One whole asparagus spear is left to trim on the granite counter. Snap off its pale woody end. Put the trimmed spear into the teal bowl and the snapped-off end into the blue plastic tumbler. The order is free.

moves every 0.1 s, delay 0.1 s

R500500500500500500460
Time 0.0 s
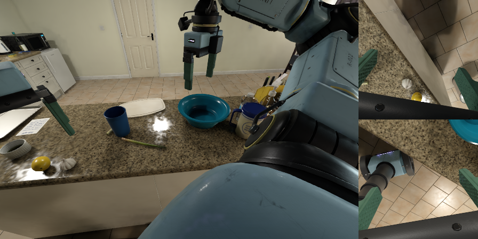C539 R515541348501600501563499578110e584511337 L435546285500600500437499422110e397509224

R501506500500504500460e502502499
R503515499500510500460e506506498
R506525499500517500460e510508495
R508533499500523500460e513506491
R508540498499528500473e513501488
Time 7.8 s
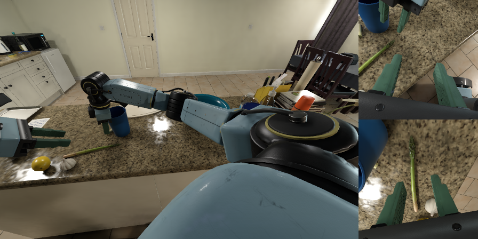C539 R415602355478598500546510412036e498563343 L409576320550568554574500433045e388543216

R463542500501510507500
R475539507501508506500
R484530508501505504500
R491522507
R496512505
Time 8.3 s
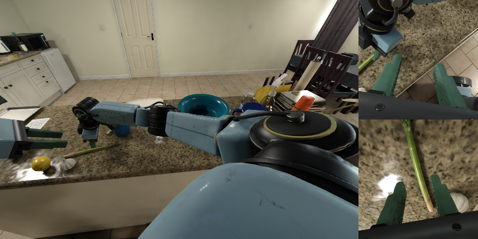C539 R396622354468595505529515405036e485567331 L408576319550568554574500432045e387543215

hold
R500501501501500500500
hold
L500500499
R501503501
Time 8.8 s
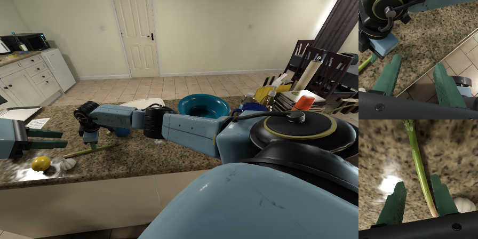C539 R395625356468594506528516405036e483567329 L408576319550568554574500432045e387543215

R502507501
R502510501
R502511500
R502512500500501500500
R501512500
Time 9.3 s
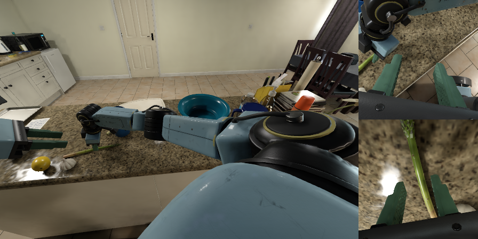C539 R396629356468594506528516405036e483569328 L408576319550568554574500432045e387543215

R500510500
R500506500
R500503500
hold
hold
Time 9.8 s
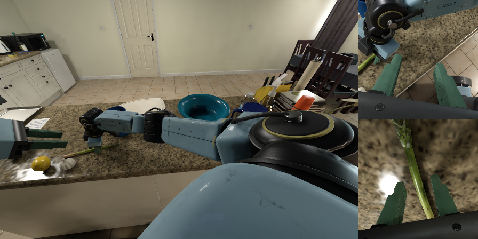C539 R396633356468594506527516405036e483570327 L408576319550568554574500432045e387543215

R500502500500500500464
hold
hold
hold
hold
hold
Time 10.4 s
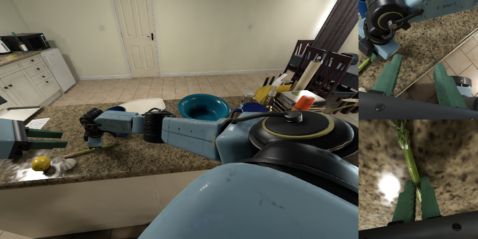C539 R396634356468594506527516405009e483570327 L408576319550568554574500432045e387543215

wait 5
R500495500
R500489500
R502478498
R504469496e512499512
R509460493499497500500
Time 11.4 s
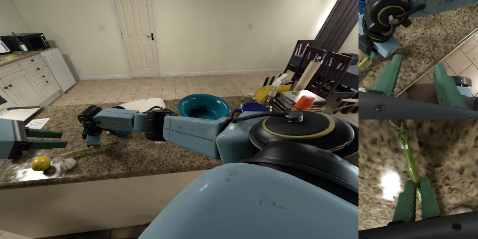C539 R396628356468594507527516405009e485569330 L408576319550568554574500432045e387543215

R515453488499494500500
R523452490500490500500
R530456497499486499500
R536465510499484499500
R540475522499484499500 L500500501
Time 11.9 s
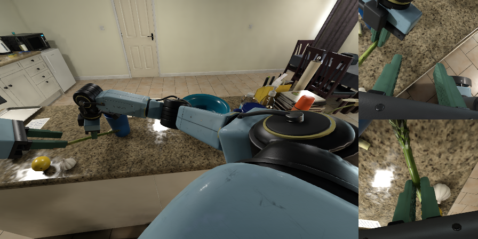C539 R407604352467594502541516410009e497566341 L408576319550568554574500432045e387543215

R543485530499484499500 L505499508500499500500
R543490534499484500500 L511497517500497499500
R544493536499484500500e532496512 L517501527501495499500
R543494536500484499500 L522507534502494499500
R538495531500485499500 L524515539502493499500
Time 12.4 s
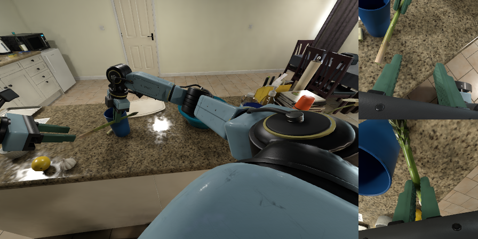C539 R430595368468594491566516427009e516562351 L413575326548567557576499436045e390542221

R531494526500487500500 L524523541502492499500
R523496519500489500500 L523527539502492500500
R516497513500492500500 L520527534502493500500
R508499507500496500500 L516525527501495500500
R503499503 L512521521
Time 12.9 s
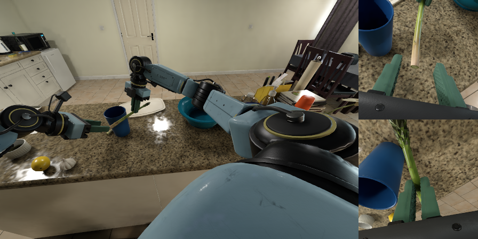C539 R445592380471594484582516444009e524558353 L425587347541565564584500446045e402548237

R500500500 L507512512
L502504504
hold
hold
L501500499500500500460
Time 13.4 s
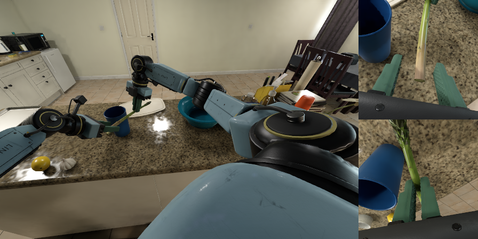C539 R446592381471594484582516445009e525558354 L429593353540564565585500448045e408551243

L502500499500500500460
L502500499500500500460
L501500499500500500468
hold
hold
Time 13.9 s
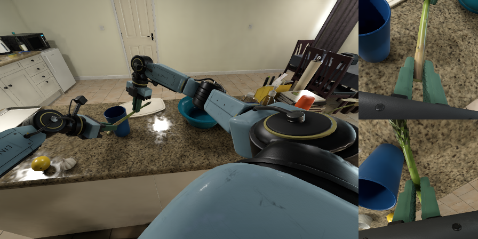C539 R446592381471594484582516445009e525558354 L429593353539564566586500448012e408551242

R501499500500502500500 L501500499500499500500
R503499499500504500500 L502500498500497499500
R505500497500507500500 L502500498500494500500
R507500496500510500500 L502500498500492500500e493485497
R508500496500511500500 L503499497500490500500
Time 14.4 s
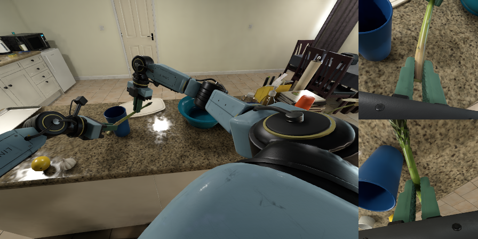C539 R448592380471594485579515441009e527559354 L429593352535564568589500454012e406550241

R508500497500511500500 L502500496500490500500
R507500499500508500500 L500500496500492500500
R506500501500505500500 L498500496500495499500
L499500497
R501500500500501500500 L500500498500499500500
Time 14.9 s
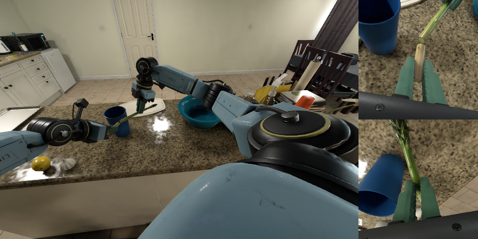C539 R451592379469594490568515429009e534560354 L430594350525564573595500468012e403541239

hold
hold
R510501505
R521503510500501500500
R532504514500503501500
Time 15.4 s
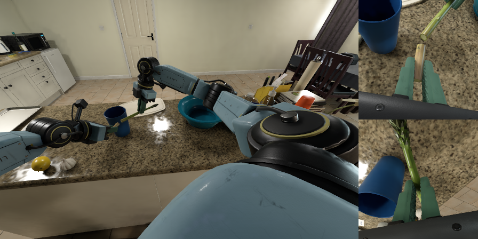C539 R454592380469595491568515428009e536560354 L430594350524564573595500469012e403540239

R540504517500504500500
R546505521499504500500
R550505523499504500500
R552506524500504500500
R552506524500504500500
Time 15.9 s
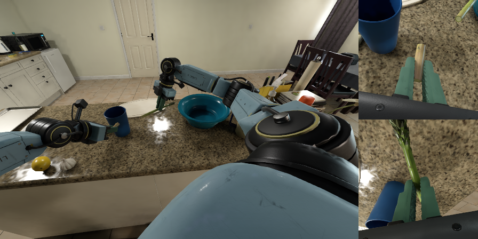C539 R476595390468594493563515423009e554556353 L430594350524564573595500469012e403540239

R552506523500504500500
R552505523500504500500
R553505523500504500500
R553505524500505500500
R552505524500505499500
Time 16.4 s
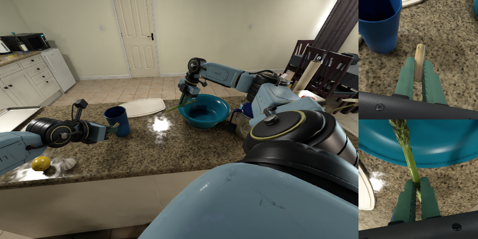C539 R505598403467594495556516419009e571548349 L430594350524564573595500469012e403540239

R551505523500504499500
R545505519500503500500
R536504516500503500500
R526503512
R517502508500502499500
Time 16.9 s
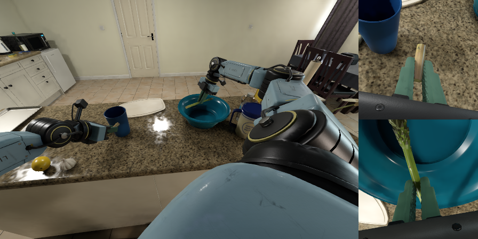C539 R530600414466594498550516415009e576544347 L430594350524564573595500469012e403540239

R508501503
hold
R501500500
hold
R500502500
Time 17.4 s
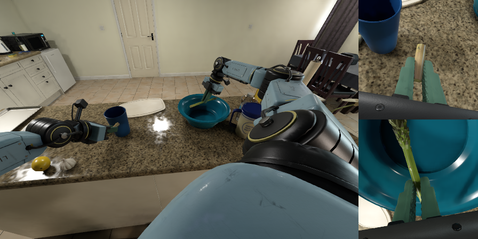C539 R535601416467594498549516414009e576544347 L430594350524564573595500469012e403540239

R499509500
R499519500
R500529500
R500534500
R500532499
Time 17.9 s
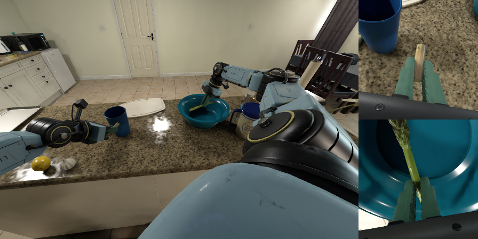C539 R535609416467594498549515414009e575547347 L430594350524564573595500469012e403540239

R500528499
R501521500
R501514500
R500507500
hold
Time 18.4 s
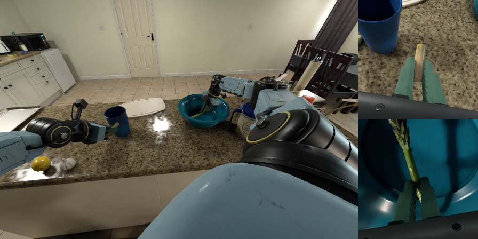C539 R535622416467594498549516414009e572554347 L430594350524564573595500469012e403540239

hold
R500500500500500500523
hold
hold
hold
